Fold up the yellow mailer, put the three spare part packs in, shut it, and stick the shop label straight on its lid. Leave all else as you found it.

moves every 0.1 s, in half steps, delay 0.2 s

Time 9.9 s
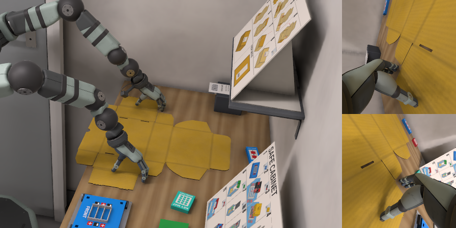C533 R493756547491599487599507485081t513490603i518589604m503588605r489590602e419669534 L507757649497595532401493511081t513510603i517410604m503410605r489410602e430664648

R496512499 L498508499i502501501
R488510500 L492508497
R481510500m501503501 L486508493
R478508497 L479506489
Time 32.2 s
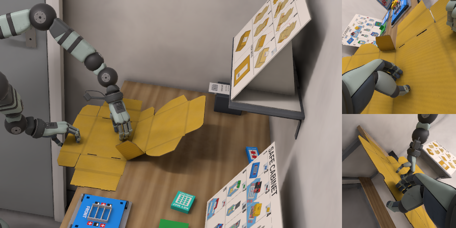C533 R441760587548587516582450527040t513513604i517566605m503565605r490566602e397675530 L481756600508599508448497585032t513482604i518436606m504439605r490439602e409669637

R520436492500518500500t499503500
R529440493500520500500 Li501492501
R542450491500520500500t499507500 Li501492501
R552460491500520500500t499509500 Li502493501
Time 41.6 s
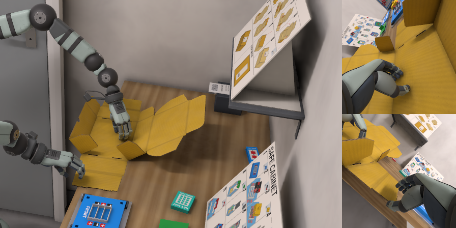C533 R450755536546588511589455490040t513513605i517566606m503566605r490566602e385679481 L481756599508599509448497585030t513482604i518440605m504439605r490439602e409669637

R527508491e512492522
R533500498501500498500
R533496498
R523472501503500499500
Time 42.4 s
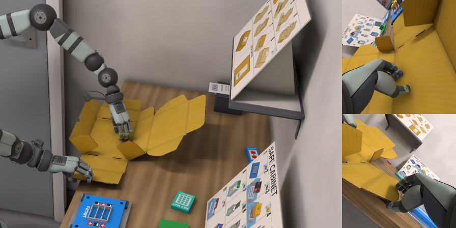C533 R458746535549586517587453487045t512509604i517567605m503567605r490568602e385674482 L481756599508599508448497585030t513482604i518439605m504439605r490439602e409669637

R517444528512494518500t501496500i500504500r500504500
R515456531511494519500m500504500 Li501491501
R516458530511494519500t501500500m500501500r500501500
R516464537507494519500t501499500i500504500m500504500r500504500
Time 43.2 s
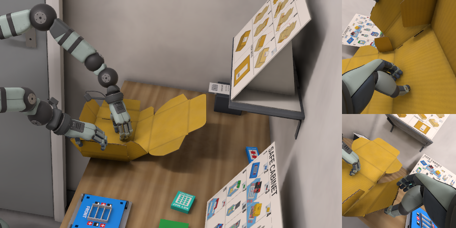C533 R464728550523592532597479490061t510501604i518575605m503575605r490575602e384662490 L481756600508599508448497585031t513482604i517437605m504439605r490439602e409669637

R521484581496492528500t504503501i499501500m500499500r500499500
R509500537495498511500t504506500i499497499m500495500r500496500 Li502496501
R494512477494506484500t504511501i499492500m500495500r500496500
R485520440494510472500t504512501i499496500m500495500r500496500
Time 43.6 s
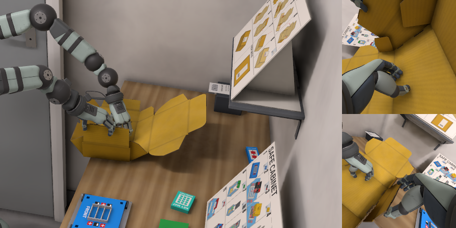C533 R466724562508595530600493496065t509498604i519577606m503575605r490575602e389660503 L481756600508599508448497585031t513482604i518437605m504439605r490439602e409669636

R482522436495512468500t504507501i499494500m500497500r500496500 Li501498501
R482520440495512468500t503504500
R481520442494510470500t504503500
R485526440496508481500t504503500i498498500m500498500 Li501497501
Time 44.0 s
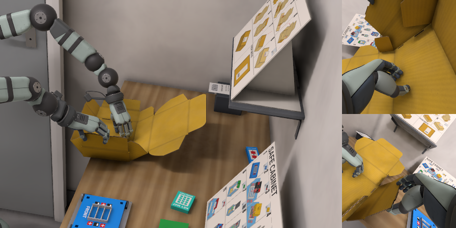C533 R464728549531592525595470490050t509508604i519572605m503570605r490570602e385661492 L481756599508599508448497585030t513482604i518438605m504439605r490439602e409669637

R490532439t504515498i498491499m500495499
R493534438t502522496i499487499m500493499
R492532442497498501500t500499500i500499500m500499500r500499500 Li501498501
R495510471492488502500t499495502i500501501m500498501r500495500
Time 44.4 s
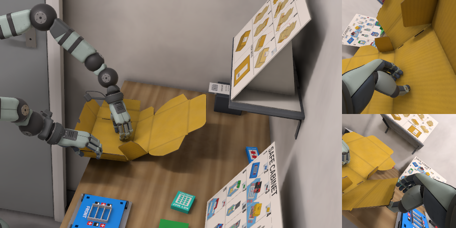C533 R462734535540589522592462487032t513520603i517564605m503565604r490569602e381665482 L481756599508599508448497585031t513482604i518438606m504439605r490439602e409669637

R494490501485478505500t499493502i500500501m500497501e489494491
R492478519480472506500t500502500i500497500m500499500r500493500 Li502498500
R493476522477470506500t501513497i500492498m500498499
R494476520480470506500t500501500i500498500m500499500r500498500
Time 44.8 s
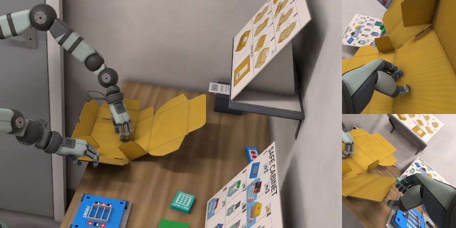C533 R460734533535592518593464504033t512517605i517563606m503563605r490564603e378664479 L481756599508599508448497585030t513482604i518439606m504439605r490439602e409669637

R493476522480470506500t500505499i500496499m500497499r500499500
R493476522480470506500t500494502i500502501m500498501 Li501499501
R494478520480472506500m500499500 Li501499501
R495486511487482506500t500496501
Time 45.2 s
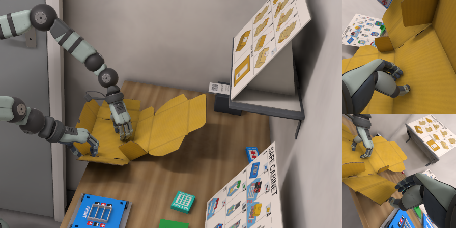C533 R458728538527596509590472534026t513521604i517559605m503561605r490562603e377658482 L481756599508599508448497585030t513482604i518438605m504439605r490439602e409669637

R498494503496494502500t500498500 Li501500501
hold
hold
hold
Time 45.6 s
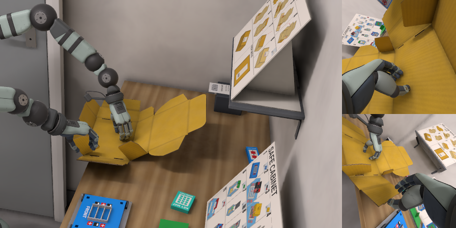C533 R458727539525597506588475540030t513518605i517561605m503561605r490562603e376656484 L481756599508599508448497585030t513482604i518439605m504439605r490439602e409669637

hold
R501500503
R499500504
Li500500501
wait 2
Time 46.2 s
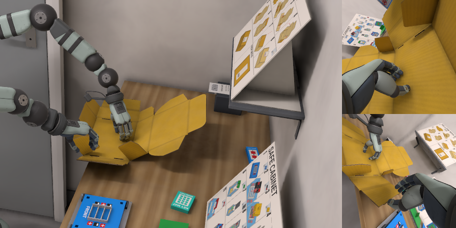C533 R458727539525597506588475539030t513518605i517561605m503561605r490562603e377656484 L481756599508599508448497585030t513482604i518439605m504439605r490439602e409669637

R527504525504510508500t500504500i500496500m500497500r500496500 L486498510502484504500t500504500i501497500m500497500r500497500
R552508548511520517500t500506500i500494500m500496500r500494500 L480474516502468501500t500507500i501492500m500493500r500494500
R557510563513522520500m500496500 L485452516499464497500t500510500i501490499m500491500r500491500
R544506565515522522500t500505500i500494500m500496500r500494500 L482440512498464496500i500493499
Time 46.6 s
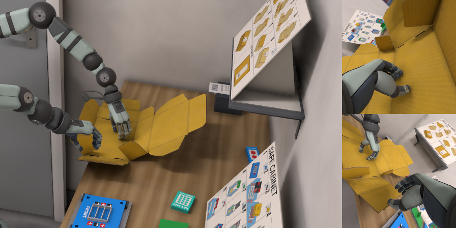C533 R464728544519598509592479532025t513521605i517558606m503558605r490559603e382657491 L479754601506599509438497578035t513484604i518436606m504437605r490436602e407664637

R508506560515522522500t500504500i500494500m500496500r500494500 L482438510497464498500m500496500
R480506552514522519500t500505500i500494500m500496500r500494500 L485444512497464498500t500501500i499501500m500499500r500499500
R484500540509510508500t500505500i500494500m500495500r500494500 L490458527499472497500t500503500i499498500m500497500r500497500
R500496533503498502500t500505500i500494500m500495500r500494500 L495470544503482499500t500506500i500494500m500494500r500494500
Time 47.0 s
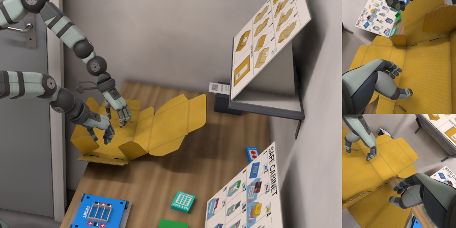C533 R467730558506598517599492514014t513526605i517551606m503554605r490552603e389659504 L476742604506599508419500559049t512492604i518429605m503430605r490430602e400653639

R508496532501492498500t500505500i500494500m500495500r500494500 L501478553503484499500t500506500m500494500r500494500
R509496530501492498500t500505499i500494499m500495500r500494499 L505482554503484499500e490496522
R509498530501492498500t500505500m500495500 L507480552503486499500m500498500r500498500
R509498530502492497500t500505500m500495500 L509478552503486499500
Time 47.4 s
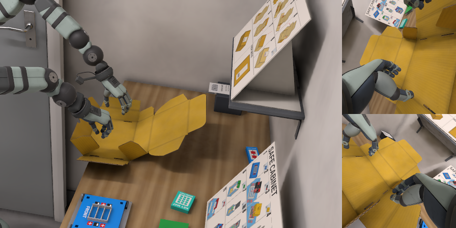C533 R468729565504598519598492518002t513532605i517544606m503548605r490545603e390660509 L477736615506599510412500547060t512497604i518424605m503424605r489424602e396649643

R509498530502492497500i500499500m500495500r500499500 L515478550503486499500
R509500527502492497500t501508497i500494498m500498499 L519482548503484499500
R510502528501492498500t501511496i500492498m500497499 L524484544501484498500
R510504528501494498500t501511496 L529486543503486499500
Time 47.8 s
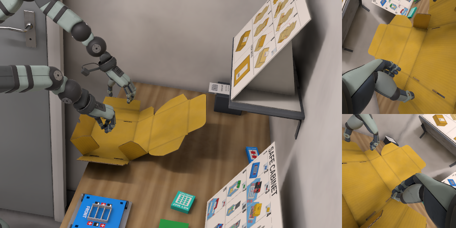C533 R471729572505598521597490524000t513535605i518543606m503543605r490542602e392662514 L480732626505599513407500537062t512498604i518424605m503424605r489423602e395648646

R510506528502494497500t500504499i499496499m500499500 L535488542503486499500
R510510525504492498500 L539492535503484499500
R510514521503492499500t501503499i499497499 L544494531503484499500
R510516521501492498500t501503499 L548498525503486499500
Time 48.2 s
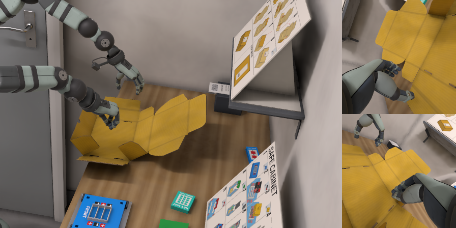C533 R474731579505597523595489529000t512536605i518543606m503542605r490542602e394666519 L489730637503599515403499524062t512498604i518424605m503424605r489423602e398651645

R510520518501492498500 L550504518502486497500
R509524515502492497500t500503499 L553510511502484497500
R509526508502492497500 L550520500503484499500
R507530504501494498500 L543530490503486499500
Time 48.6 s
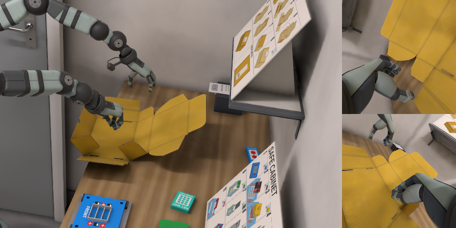C533 R476736583504597523593487534000t512535605i518543606m503542605r490542602e396671523 L499731641502599516401500514062t512498604i518424605m503424605r489423602e405661640

R506542502501496498500 L525536488501492498500
R506552499 L504538493
R503556499 L494536494
R501556498e511554509 L494536494
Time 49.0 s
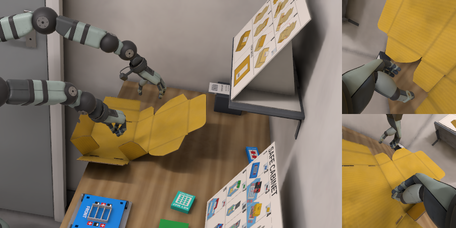C533 R478745584504597524592486538000t512535605i518543606m503542605r490542602e398678524 L506739639501599517400500508062t512498604i518424605m503424605r489423602e410672635

R499546497 L496530495
R498534496 L496526495
R498526499 L496520495
R497524498 L495518497
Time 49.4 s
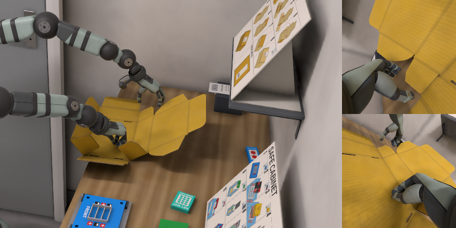C533 R479755584505597524592486537000t512535605i518543606m503542605r490542602e399686525 L506746638501599517400500508062t512498604i518424605m503424605r489423602e411676635

R495520497t501508497i499495498
Rt502517493i498489496m500497499 L498504499
Rt504528485i498483492m501494497
Rt505529484i498482491m501493497
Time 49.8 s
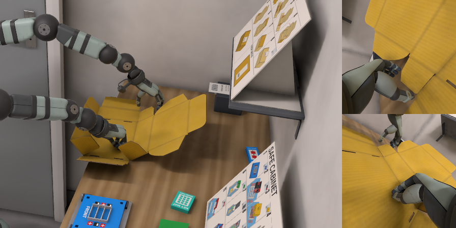C533 R479756584506597524591485537000t512536604i517542605m503541604r490541601e399687526 L505748638502599517400500508062t512498604i518424605m503424605r489423602e412678634

hold
R492518497 L498498499
L484500502
L457502508
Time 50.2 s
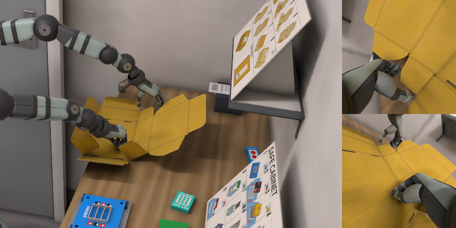C533 R480756584506597524591485537000t512539603i518541605m504540603r490540600e399688526 L505749638502599517400500508062t512498604i518424605m503424605r489423602e412678634

Rm500495498 L437494504496500499500
L432480491493500500500
Rt504523487i497485492m499496498 L439472472492500502500i500503501
Rt502515492i499490496m499499500 L455472452492500504500i501505501
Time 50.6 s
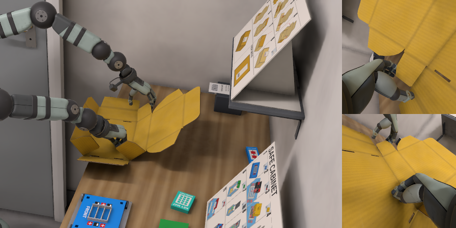C533 R480756584506597524592485537000t512539603i518541605m505539603r490539600e399687526 L494747638503599514400502507064t512498604i517419604m503424605r489423602e406664641

Rt501507496i499496498m498502501 L472476441493500503500i501505501
Rt500498500i499501501m499504503 L483486439492502502500
Rt499497501m499503503 L491494437492502502500i502504501
Rt500499500 L500504438494502501500
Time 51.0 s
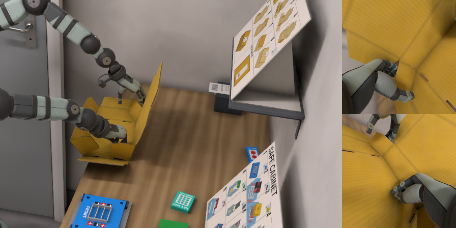C533 R480756584506597524592485537000t512540602i519540605m503540603r490539600e399688526 L487742628501600508400500506062t512498604i516424605m503424605r489423602e403657640

Rt500499499i500501500 L507514442496502499500
Rm499504502 L515522452496502499500i502500500
Rt499499499i501501500 L520528465i501499500
Rm499504503 L521530475i501498499
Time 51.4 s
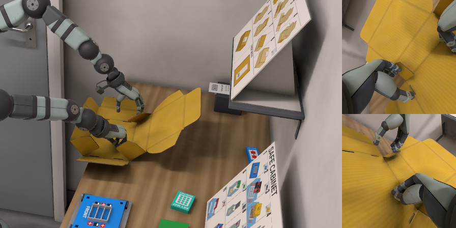C533 R480756584506597524592485537000t511538602i519540605m503540603r490539600e399688526 L489746615501600504400500507060t512498604i518426606m503424605r489423602e405660635

Rm499504503 L517524485
L507510493i500497499
Rt500499500i501503501 L496494507
L485478526i500497500e490482527
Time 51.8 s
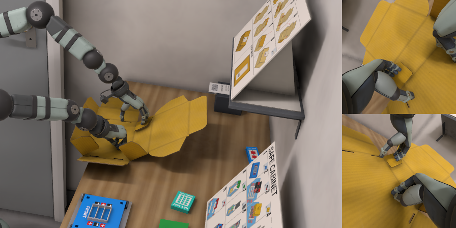C533 R480756584506597524591485537000t511538602i519540605m503540603r490539600e399688526 L492750612501600504400500508061t512498604i519425605m503424605r489423602e408665631

L478466541503500499500e484470535
Rm498505503 L474464543504500501500
L485472552506500502500i499500500
L506486571507500500500
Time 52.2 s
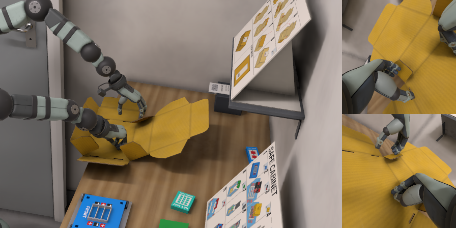C533 R480756584506597524592485537000t511538601i520541605m502540603r490539600e399688526 L487743621501600506400500508062t512498604i519422605m503424605r489423602e404659637

Rt500498500 L516496563507500500500i499501500
L508500532
Ri501502501
hold
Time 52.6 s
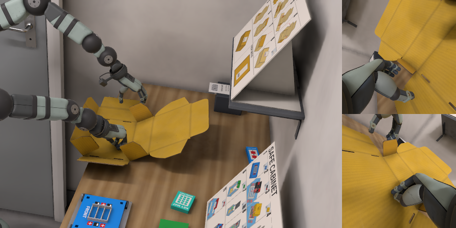C533 R480756584506597524592485537000t511537601i520541605m502540603r490539600e399688526 L489742632501600510400500508062t512498604i518423605m503424605r489423602e403658642

hold
hold
hold
Ri500499500 L502500497
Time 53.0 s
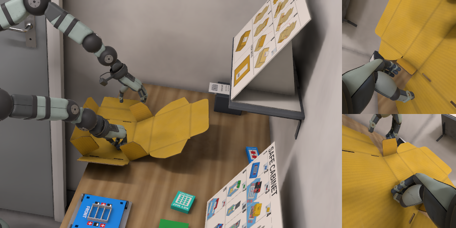C533 R480756584506597524591485537000t512537601i521543606m502540603r490539600e399688526 L489742632501600510400500508062t512498604i518423605m503424605r489423602e403658642

Rt499500500
Rm499504503
hold
Ri499499500
L498500499
R488518500t498500501m499504503 L494500501 B502499500
R483518503 L491500503 B504498500
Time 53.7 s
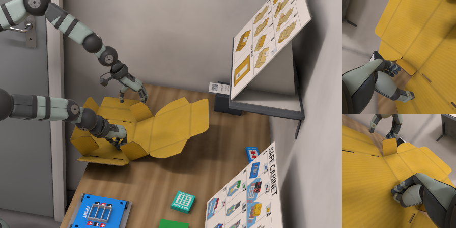C533 R480756584506597524591485537000t512537601i521542606m502540603r490539600e399688526 L490742631501600510400500508062t512498604i518423605m503424605r489423602e404659641

R480518506 L487500506 B507497500
R473518509 L481500507 B510497500
R469518511 L478500512 B512496500
R469518511i499498500 L477500513 B513495500
